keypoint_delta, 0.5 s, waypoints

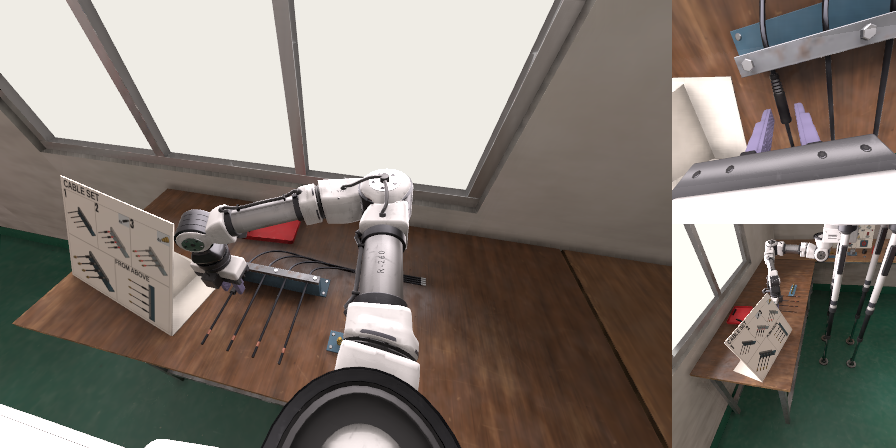R -266 571 331, 1 100 4, 97 0 -23, 30. Base. Camera 1398, 0 71 70, 100 0 0

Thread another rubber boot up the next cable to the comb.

R523456517500499500499499497 B500500500
